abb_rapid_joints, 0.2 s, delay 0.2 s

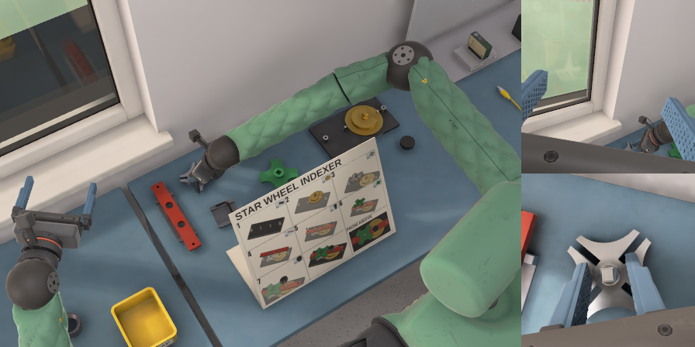R joints 92 10 -116 86 -118 46 66, 863 181 34, 45 24 -86, 47 -88 0, 34. L joints 5 65 31 120 -79 49 -20, 661 534 537, 82 -57 -7, -57 -81 -10, 110. Torso joints 729. Base. Camera -133 554 1647, 47 -27 -84, -52 -85 -1
T_ROB_R: MoveAbsJ [92.2,9.7,-116.3,86.4,-117.8,46.3,65.8], vmax, fine, tool0;
T_ROB_R: g_MoveTo 33.6;
T_ROB_L: MoveAbsJ [5.5,64.9,31.1,119.6,-78.8,48.7,-19.8], vmax, fine, tool0;
T_ROB_L: g_MoveTo 110.0;
Set_torso [729.0];
Set_base [0.0,0.0,0.0];

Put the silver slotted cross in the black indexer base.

T_ROB_R: MoveAbsJ [92.5,9.8,-116.2,86.6,-117.7,46.6,65.9], vmax, fine, tool0;
T_ROB_R: g_MoveTo 0.0;
